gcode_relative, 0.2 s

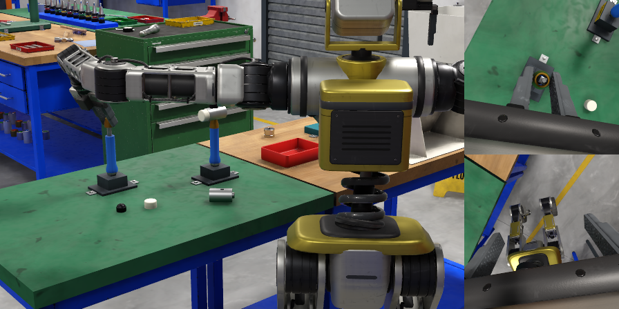R 316 -128 413, 0 0 -100, 0 -100 0, 110. L 374 624 192, 44 -27 -86, -54 -84 0, 24. Base. Camera -1504 145 689, 95 8 -30, 8 -100 -1

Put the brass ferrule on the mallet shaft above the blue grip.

T2 G91 G1 X-0.1 Y0.2 Z-12.2 A0.0 B0.0 C0.0 S0.1
